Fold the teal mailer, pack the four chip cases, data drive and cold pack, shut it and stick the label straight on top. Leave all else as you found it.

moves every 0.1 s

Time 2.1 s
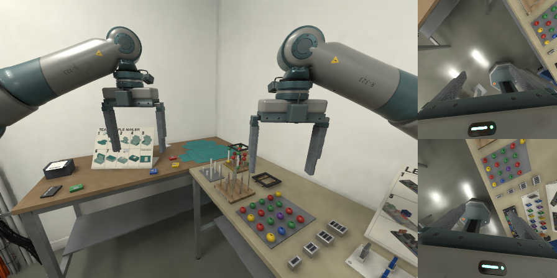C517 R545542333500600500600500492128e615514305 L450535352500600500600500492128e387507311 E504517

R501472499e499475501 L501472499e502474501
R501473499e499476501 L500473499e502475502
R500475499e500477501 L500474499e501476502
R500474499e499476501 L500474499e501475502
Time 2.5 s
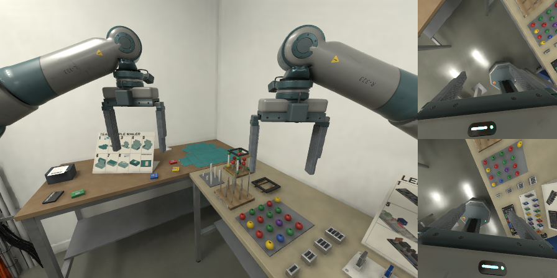C517 R545541333500600500600500492128e615514305 L450535352500600500600500492128e387507311 E504517

R500475499e500476501 L500475498e501476502
R500474498e499476501 L500474498e501475501
R500473498e499476501 L500473498e502476502
R500473498e499476501 L501473499e502475502
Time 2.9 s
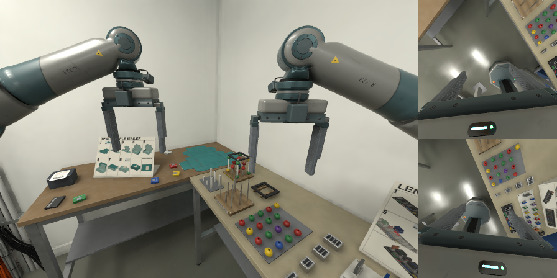C517 R545542333500600500600500492128e615512305 L450535352500600500600500492128e387506310 E504517

R500474499e499476502 L501474499e502476502
R500475499e500476502 L501475499e501476502
R500474499e500476502 L500474498e501475502
R501472498e500475501 L500472498e501474502
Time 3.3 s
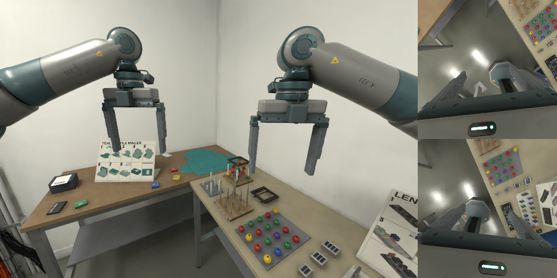C517 R545542333500600500600500492128e615514305 L450535352500600500600500492128e387507311 E504517

R501472498e499474501 L500471498e501473501
R501474498e500475501 L500473498e501474502
R500478499e501477502 L500477499e500476502
R500482499e501482502 L500483499e500482502
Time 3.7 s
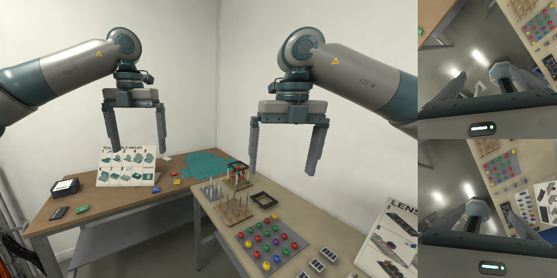C517 R545542333500600500600500492128e615514305 L450536352500600500600500492128e387508311 E504517

R500488499 L500488499
hold
hold
hold
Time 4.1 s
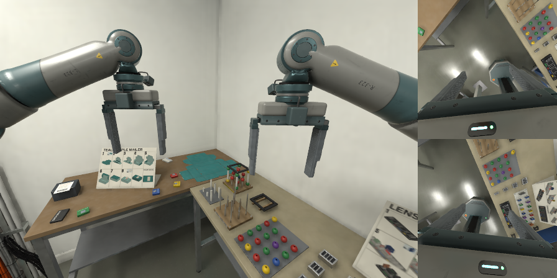C517 R545543333500600500600500492128e615514305 L449536352500600500600500492128e386508311 E504517

hold
hold
B502501500
B505503499
B509505498
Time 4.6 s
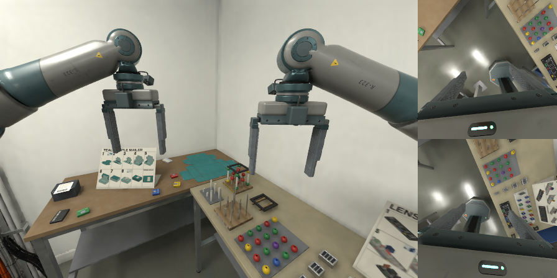C517 R545543333500600500600500492128e615514306 L449536352500600500600500492128e386508311 E504517

B513507498
B518509498
B522511497
B525513496
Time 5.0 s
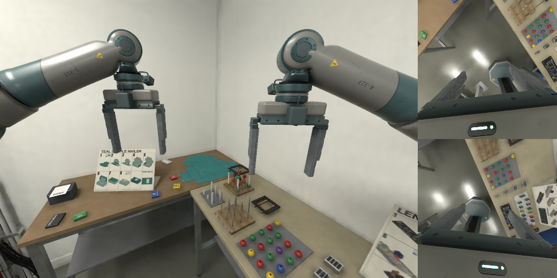C517 R545543334500600500600500492128e614514307 L449536352500600500600500492128e386508313 E504517

L500499499 B529515495
B533517495
B536518494
B539520494
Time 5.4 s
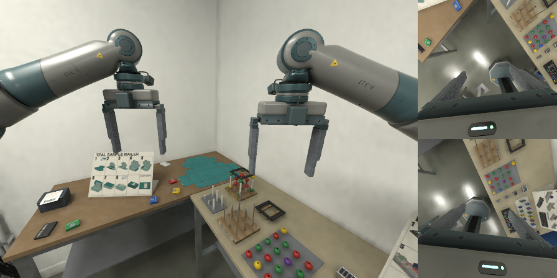C517 R545543333500600500600500492128e615514306 L450536352500600500600500492128e386508311 E504517

B542522494
B546524493
B548524492
B551526492
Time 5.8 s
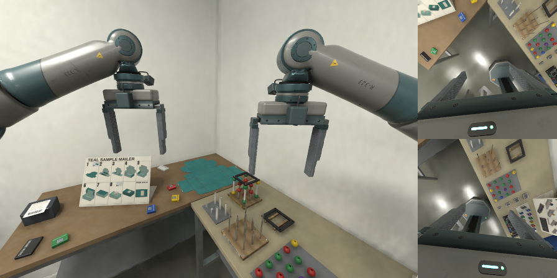C517 R545543333500600500600500492128e615514306 L450536352500600500600500492128e387508311 E504517

B553527492
B555528492
B556528491
B558530491
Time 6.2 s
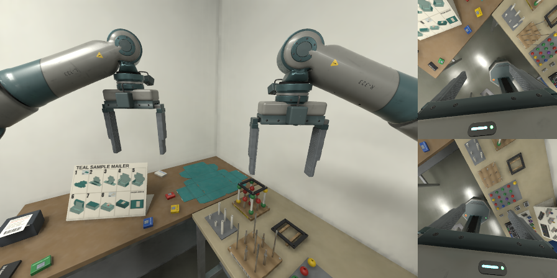C517 R545543333500600500600500492128e615514305 L450536352500600500600500492128e387508311 E504517

B559530491
B560531491
R500499499 B561531490
B561531490
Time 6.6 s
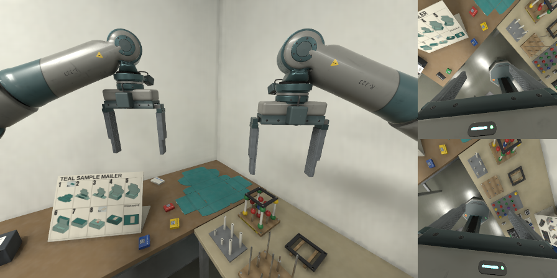C517 R545543333500600500600500492128e614514308 L450536352500600500600500492128e386508314 E504517

B561531491
B561531491
B561531491
B559530491
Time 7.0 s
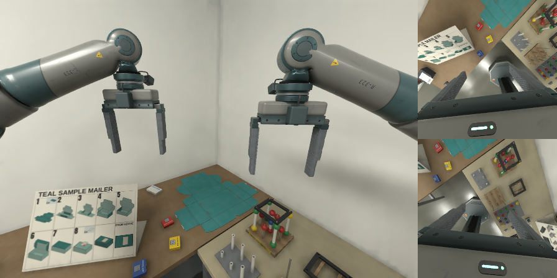C517 R545542333500600500600500492128e614514308 L450536352500600500600500492128e386508314 E504517

B558530491
B557529491
B556528491
B554527492
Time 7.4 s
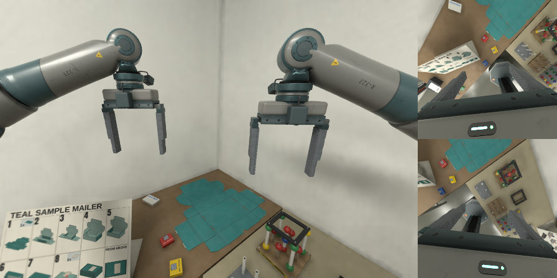C517 R545542333500600500600500492128e615514305 L450536352500600500600500492128e387508310 E504517

B551526492
B549525492
B546524492
B544523493
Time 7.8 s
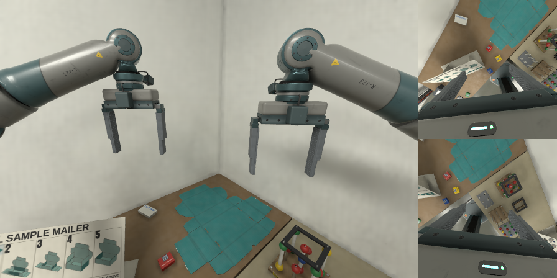C517 R545542333500600500600500492128e615514305 L450536352500600500600500492128e387507310 E504517

B540521494
B537519495
B534517495
B531515495
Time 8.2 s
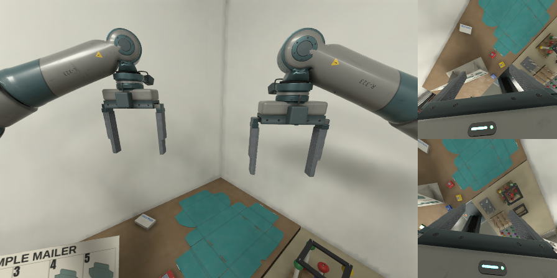C517 R545543333500600500600500492128e615514306 L450536352500600500600500492128e386507312 E504517

B527514496
B522512497
B518510497
B515507497
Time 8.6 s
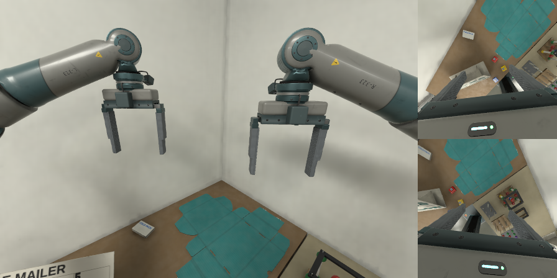C517 R545543333500600499600500492128e615514305 L450536352500600500600500492128e386507311 E504517

B511505498
B507503499
hold
hold
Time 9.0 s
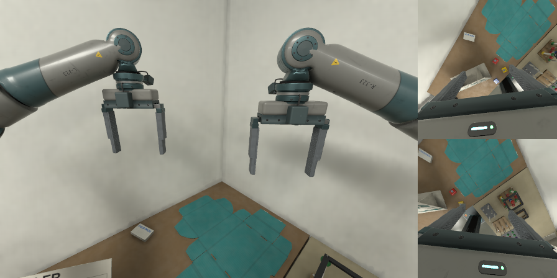C517 R545543333500600500600500492128e615514305 L450536352500600500600500492128e386507310 E504517

hold
E499503
E496521
E490551
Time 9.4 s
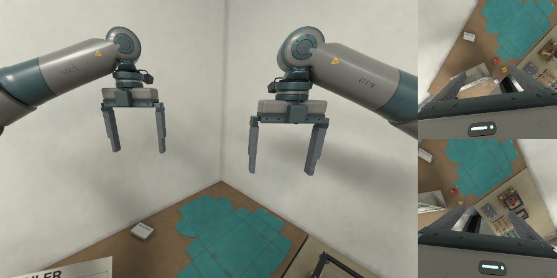C518 R545542334500600500600500493128e615514306 L449536352500600500600500493128e386507310 E504518

E484584
E480605
E480607
E484587
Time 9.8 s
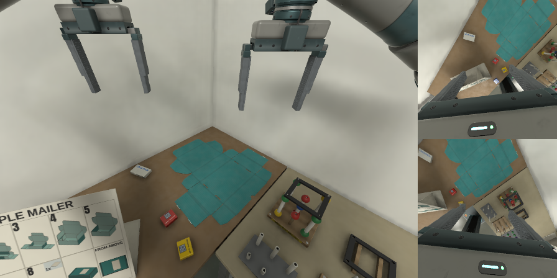C539 R537533341500600500600500500128e609505318 L440527352500600500600500500128e380499306 E500539

E490554
hold
hold
hold
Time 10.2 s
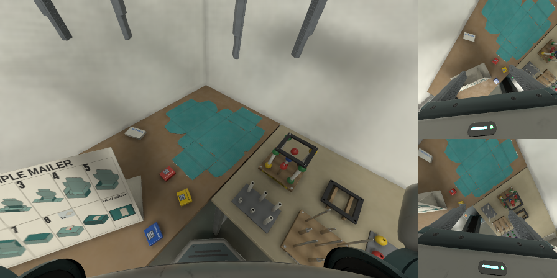C550 R533530345500600500600500503128e606502325 L436523353500600500600500503128e378495305 E498550

hold
hold
hold
R503513504500503500500e507500496 L509514501501503499491e500500500
R506527509500506500500e514499492 L518529503503506499482e499498498
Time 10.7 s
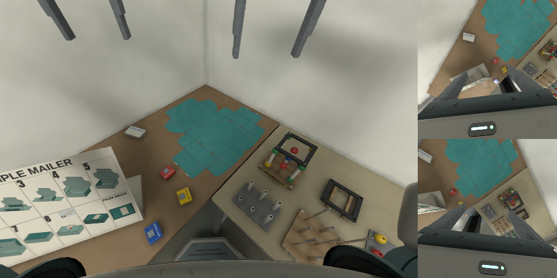C550 R533532346500600500600500502128e606501325 L437526354500600500600500502110e378495305 E498550

R509538514500509501500e519497488 L525542505504509499500e499496497
R510539515501510501500e518497488 L527543505504510499491e500500501
R510540514501510501500 L527543505504510498500
R508540514501510501500e511513499 L527542505504510498490
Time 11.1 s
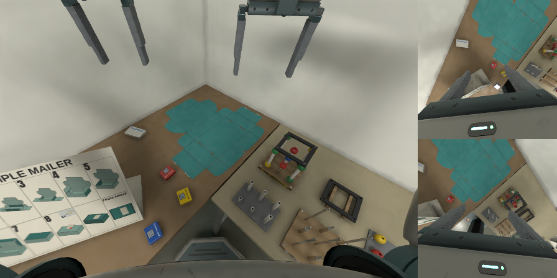C550 R536546352500600500600500491128e612501322 L446541356502600505600499491091e377495305 E498550

R507541515500510501500 L527543506504510498500
R506541515500510501500 L527544506504510498491e504519515
R507541515501509501500 L527543505505509497500
R508540514501509501500 L526543505505509497491
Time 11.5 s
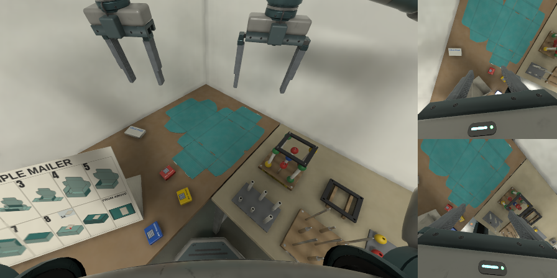C550 R538560357499600500598501479128e615507322 L455556358505599509598497479073e379501309 E498550

R507539514501509501500 L526542504505509498500
R506538514501510501500 L526543505504510498491
R506539514501510500500e503519505 L526543505504510498500e510521517
R506539514501510500500 L525543506504510498491
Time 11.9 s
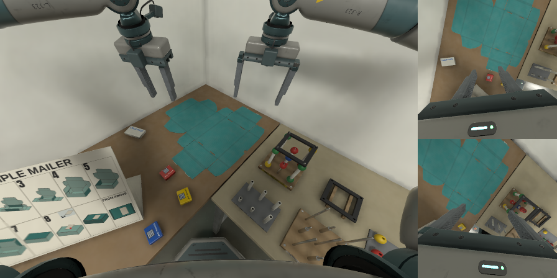C550 R541574362498600501595502468128e618515324 L464571360508599513595497468055e381508315 E498550

R506540513500510500500 L525543504504510498500
R507540513501510501500 L525543502504510498491
R507541514501510501500 L526542502504510498500
R507538515501509501500 L525539503504509498500e512522515
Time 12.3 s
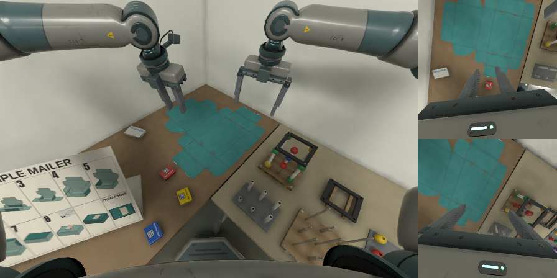C550 R543588367498600501590503457128e619522325 L472586362511598516590497457046e384516321 E498550

R505527510 L518527502
R503513505 L509514501502503499500
hold
L499499498
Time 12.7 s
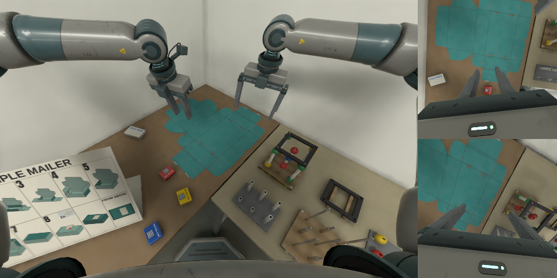C550 R544593369497600502589503454128e620526325 L476591363513598518588497453046e387519323 E498550

hold
hold
hold
hold
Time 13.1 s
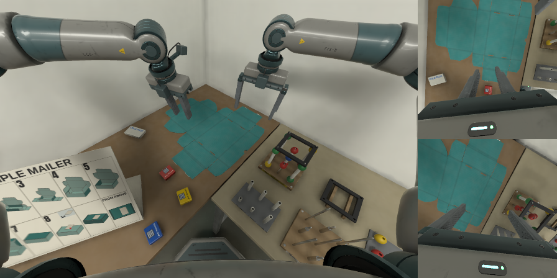C550 R544593370497600502589503454128e620526325 L476591363513597518588497453046e386519323 E498550

R499498499500501500500
hold
hold
hold
hold
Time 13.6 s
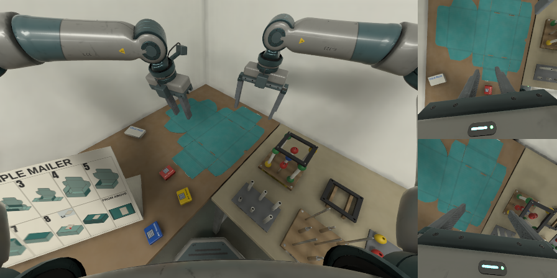C550 R544593370497600502588503453128e619526326 L476591363513597518588497453046e386519323 E498550

R503514503500503500500 L508514501502503499491
R505528508500506500500e500513503 L517529503503506499481
R508540512500509501500 L524542504504509499500
R509541515501510501500 L527545505504510499491
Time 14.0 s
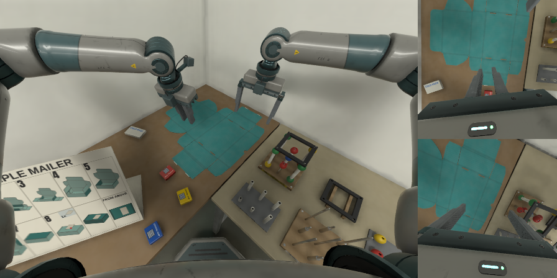C550 R545600372497600502586503448128e620529326 L480599364515597520586497448027e389524326 E498550

R509541515501510501500 L528545505504510498500
R508540514501509500500 L528544504505510498492
R506539513501509500500 L527543504505509498500
R505539514501510500500 L526543505505509498490
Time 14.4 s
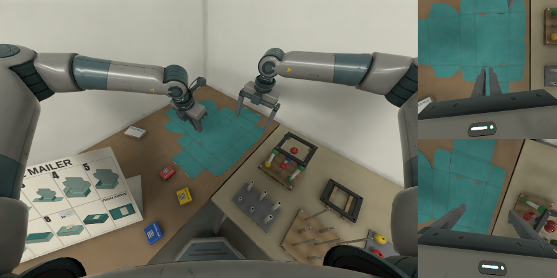C550 R548616378497600503578504438128e620537327 L491616366519595523578499438000e395534331 E498550

R505539514501510501500 L526543505504509498500e518530510
R505538513501509501500e494520505 L523541504504509498500
R504527509501506501500 L516529502503507498500
L508514500
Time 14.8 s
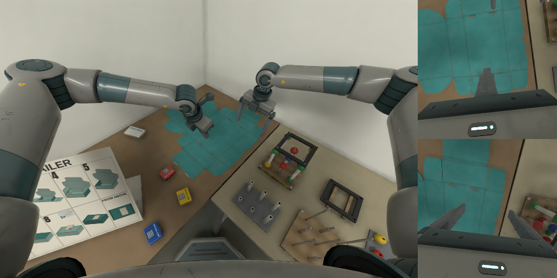C550 R550628382496600503572505431128e618544328 L498629368523594524572500430000e401543334 E498550

R500503500
hold
hold
hold
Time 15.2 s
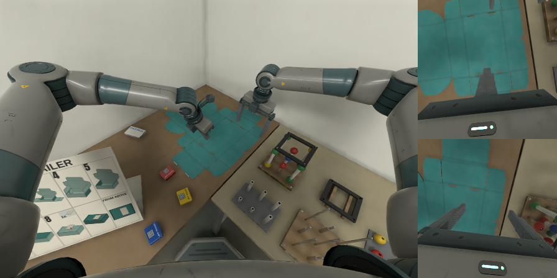C550 R550629382496600504572506430128e619545328 L498630368524594524571500430000e402544334 E498550

hold
L500498499
hold
hold
